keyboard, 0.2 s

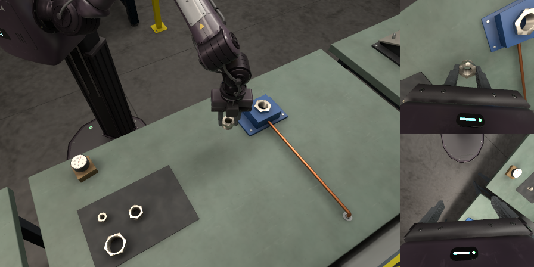R -639 445 476, 0 100 0, 94 0 -35, 110. L 84 672 497, 0 100 0, 100 0 1, 37. Base. Camera 1642, 0 83 56, 100 0 0

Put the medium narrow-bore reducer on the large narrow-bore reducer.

L> d36 w29 q9 x37
